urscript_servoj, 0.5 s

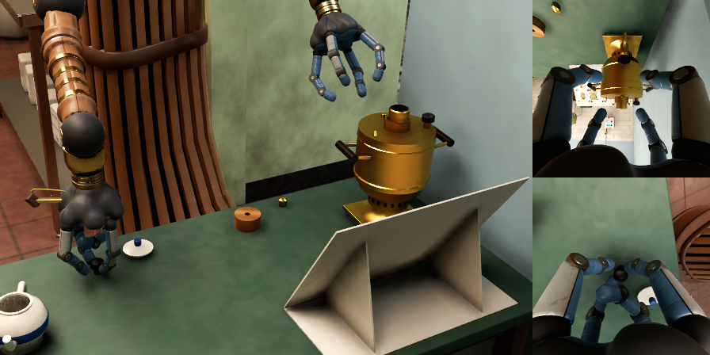R joints -52 -17 78 79 17 -76 -120, 373 -567 30, 0 0 -100, 0 100 0, 0, tips 0 -30 178, 20 0 180, 0 -26 113, -22 0 181. L joints 4 -25 -13 121 13 -52 -69, 527 79 268, 66 -32 -68, -14 84 -53, 95, tips 0 57 179, 57 0 178, 0 -57 179, -57 0 179. Torso joints 622. Base. Camera 1418 -1290 908, -56 67 -48, 76 65 3
servoj([-0.9102, -0.2962, 1.3650, 1.3842, 0.3029, -1.3324, -2.0884]) # right
rq_move(255) # right
set_thumb([0.000, -0.030, 0.178]) # right
set_index([0.020, 0.000, 0.180]) # right
set_middle([0.000, -0.026, 0.113]) # right
set_ring([-0.022, 0.000, 0.181]) # right
servoj([0.0752, -0.4401, -0.2184, 2.1071, 0.2184, -0.9006, -1.2009]) # left
rq_move(131) # left
set_thumb([0.000, 0.057, 0.179]) # left
set_index([0.057, 0.000, 0.178]) # left
set_middle([0.000, -0.057, 0.179]) # left
set_ring([-0.057, 0.000, 0.179]) # left
set_torso([0.622])
set_base([0.000, 0.000, 0.0000])

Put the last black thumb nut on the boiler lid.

servoj([-0.8204, -0.3251, 1.2754, 1.5418, 0.3129, -1.4494, -2.0508]) # right
set_thumb([0.000, -0.031, 0.179]) # right
set_index([0.012, -0.001, 0.176]) # right
set_middle([0.000, -0.025, 0.114]) # right
set_ring([-0.013, 0.000, 0.177]) # right
servoj([0.0749, -0.4408, -0.2176, 2.1069, 0.2197, -0.8997, -1.2020]) # left
set_middle([0.000, -0.058, 0.179]) # left
